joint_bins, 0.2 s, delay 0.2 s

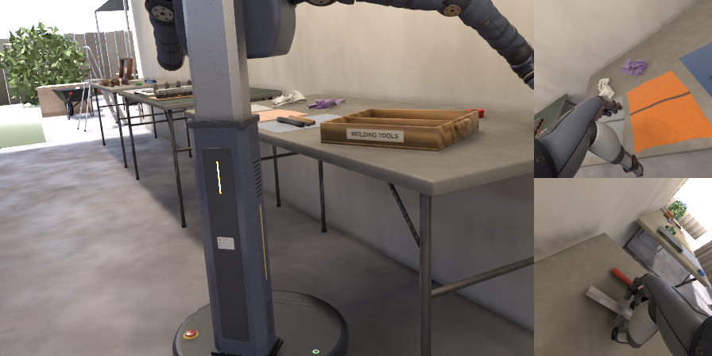R joints 53 73 -91 43 71 -64 113, 312 -807 814, 2 -2 -100, -62 -79 0, 17, tips 17 25 106, 17 70 108, 6 44 74, -10 40 66, -21 39 59. L joints 52 28 -5 68 45 -90 -31, 670 350 1022, 0 0 -100, -86 50 0, 96, tips 15 12 123, 21 -106 124, 4 -106 125, -13 -107 122, -28 -104 102. Torso joints 737. Base. Camera -1280 -552 1086, 90 35 -25, 34 -94 -8

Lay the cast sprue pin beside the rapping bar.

127 127 128 127 128 129 129 44 128 128 128 128 128 128 128 128 128 128 128 128 128 128 128 128 128 128 128 128 128 128 255 128 128 128 128 128 128 128 128 128 128 128 128 128 128 128 128 128 128 128
